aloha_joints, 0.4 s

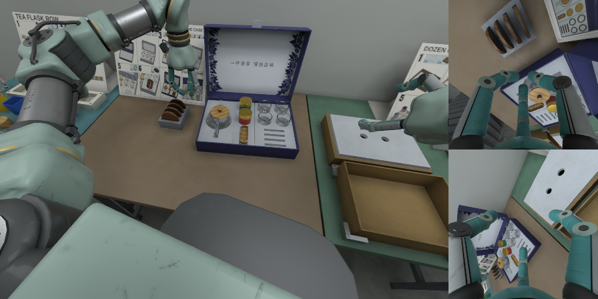R joints 123 56 -110 137 -146 80 60, 513 -209 248, 77 13 -63, -62 -8 -78, 95, tips 0 -56 147, 49 28 147, -48 28 147. L joints 96 49 -85 82 -131 127 -2, 543 344 153, -4 -1 -100, 99 17 -4, 18, tips 0 18 146, 15 -9 146, -14 -8 146. Torso joints 287. Base. Head 22 52. Camera 95 28 514, 56 23 -79, 37 -93 0
[1.672, 0.848, -1.477, 1.427, -2.291, 2.214, -0.026, 0.13, 0.000, 0.018, 0.146, 0.015, -0.009, 0.146, -0.014, -0.008, 0.146, 2.141, 0.977, -1.920, 2.396, -2.551, 1.393, 1.055, 0.67, 0.000, -0.056, 0.147, 0.049, 0.028, 0.147, -0.048, 0.028, 0.147, 0.287, 0.000, 0.000, 0.000, 0.380, 0.915]

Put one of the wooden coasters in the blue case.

[1.610, 0.881, -1.480, 1.191, -2.312, 2.133, -0.240, 0.16, 0.000, 0.019, 0.147, 0.017, -0.010, 0.147, -0.017, -0.009, 0.147, 2.138, 0.977, -1.922, 2.397, -2.555, 1.393, 1.057, 0.67, 0.000, -0.056, 0.147, 0.048, 0.028, 0.147, -0.048, 0.028, 0.147, 0.288, 0.000, 0.000, 0.000, 0.382, 0.914]
